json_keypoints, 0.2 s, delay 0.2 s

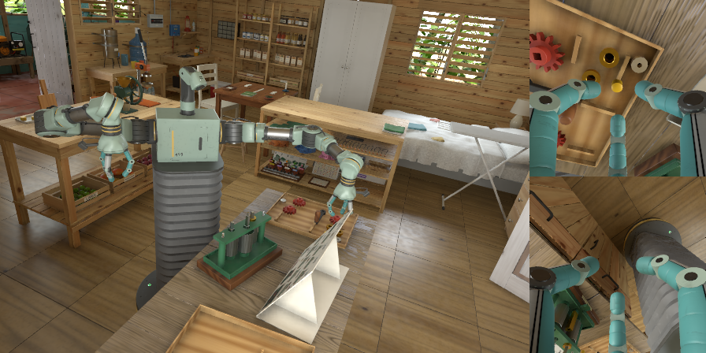R 409 -282 329, 0 0 -100, -96 29 0, 46, tips 0 -31 147, 27 16 147, -27 15 146. L 460 615 127, 0 -1 -100, 98 19 0, 43, tips 0 30 147, 25 -15 146, -25 -14 146. Base. Camera 1612 -158 910, -85 30 -43, 28 95 10
{"right": {"points": [408.7, -281.9, 449.0, 440.7, -291.7, 329.2, 377.7, -272.9, 328.9], "thumb": [0.0, -31.0, 146.6], "index": [26.5, 15.7, 146.8], "middle": [-26.8, 15.3, 146.5]}, "left": {"points": [459.9, 615.8, 246.7, 490.3, 620.8, 126.6, 428.9, 609.1, 126.8], "thumb": [0.0, 29.6, 146.6], "index": [25.3, -14.7, 146.3], "middle": [-25.1, -14.4, 146.3]}, "base": [0.0, 0.0, 0.000]}

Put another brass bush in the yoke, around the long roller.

{"right": {"points": [408.8, -282.1, 449.0, 440.8, -291.7, 329.1, 377.7, -272.8, 328.8], "thumb": [0.0, -30.6, 146.5], "index": [26.7, 15.6, 146.7], "middle": [-26.6, 15.9, 146.4]}, "left": {"points": [456.1, 637.2, 220.8, 488.4, 642.3, 100.8, 423.4, 631.6, 100.9], "thumb": [0.0, 31.1, 146.6], "index": [26.9, -15.4, 147.1], "middle": [-26.8, -15.2, 147.1]}, "base": [0.1, 0.0, 0.000]}
